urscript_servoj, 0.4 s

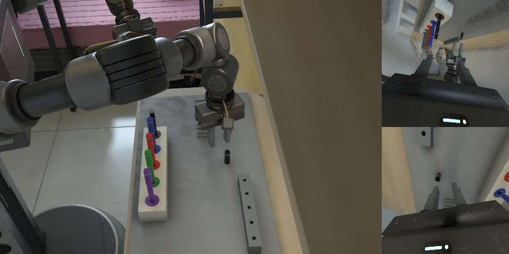R joints 115 22 -127 86 -65 26 53, 593 -246 990, -1 0 -100, -99 -14 1, 32. L joints 87 32 -74 127 -44 -12 104, 459 -35 1111, 20 -85 -48, 97 23 0, 60. Torso joints 722. Base. Camera 382 -942 1742, 14 70 -70, 97 -24 -4
servoj([2.0143, 0.3911, -2.2153, 1.4950, -1.1363, 0.4488, 0.9277]) # right
rq_move(181) # right
servoj([1.5199, 0.5617, -1.2982, 2.2166, -0.7703, -0.2021, 1.8131]) # left
rq_move(117) # left
set_torso([0.722])
set_base([0.000, 0.000, 0.0000])

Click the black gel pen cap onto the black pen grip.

servoj([1.9570, 0.3875, -2.2016, 1.3875, -1.1596, 0.4346, 0.6676]) # right
servoj([1.5202, 0.5623, -1.2977, 2.2166, -0.7702, -0.2004, 1.8132]) # left
set_base([0.000, 0.000, -0.0001])
